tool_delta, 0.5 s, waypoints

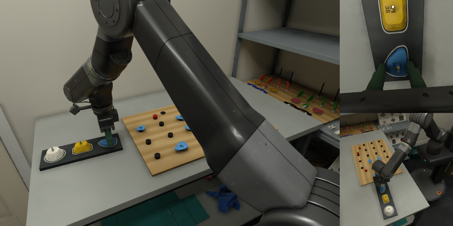R -231 491 627, 0 100 0, -37 0 93, 40. Base. Camera 519, -1 52 85, 100 2 0

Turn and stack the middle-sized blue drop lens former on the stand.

R500500500500500501512 B500500500
